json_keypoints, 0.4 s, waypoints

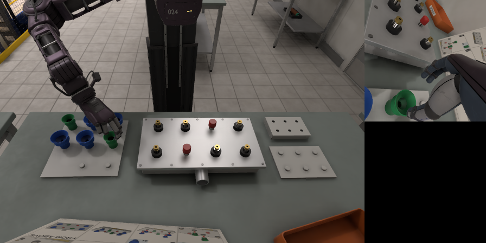R 483 -289 92, 11 -2 -99, 70 72 6, 52, tips 13 7 105, 20 72 105, 6 71 106, -8 34 55, -18 33 49. Base. Camera 914 -160 583, -65 15 -74, 19 98 3
{"arm": {"points": [470.2, -287.1, 211.5, 458.0, -315.0, 89.9, 508.2, -263.2, 94.5], "thumb": [12.8, 6.7, 105.0], "index": [19.9, 71.6, 105.5], "middle": [5.6, 71.4, 105.6], "ring": [-8.3, 34.3, 55.0], "little": [-18.2, 33.4, 49.3]}, "base": [0.0, 0.0, 0.000]}

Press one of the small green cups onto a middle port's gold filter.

{"arm": {"points": [464.4, -299.7, 201.0, 452.6, -328.1, 79.5, 502.8, -276.3, 84.0], "thumb": [12.9, 6.6, 105.0], "index": [19.9, 71.8, 105.5], "middle": [5.5, 71.6, 105.6], "ring": [-8.3, 34.5, 55.4], "little": [-18.0, 33.4, 49.4]}, "base": [-0.1, -0.1, 0.000]}
